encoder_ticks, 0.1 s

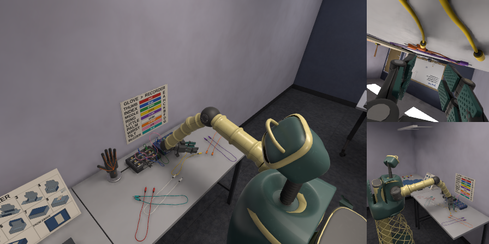R joints 104 4 12 70 -66 -99 -26, 785 -363 59, -44 -85 -30, 89 -45 -1, 50. Torso joints 655. Base. Camera -9 565 1152, 58 -58 -58, -70 -72 3
3232,2091,2189,2844,1302,919,1754,50,655,0,0,2048

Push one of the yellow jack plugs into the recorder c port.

3233,2093,2186,2856,1302,926,1762,42,655,0,0,2048
